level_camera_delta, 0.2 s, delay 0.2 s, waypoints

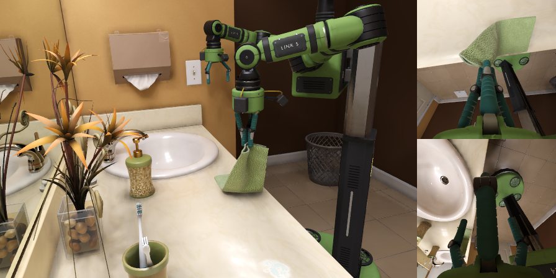R 20 218 1453, 0 100 0, 49 0 87, 102. L 96 292 837, 0 100 1, -57 -1 82, 7. Camera 1272, -1 32 95, 100 4 0

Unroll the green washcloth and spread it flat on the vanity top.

R500500500 L513565428499524500498
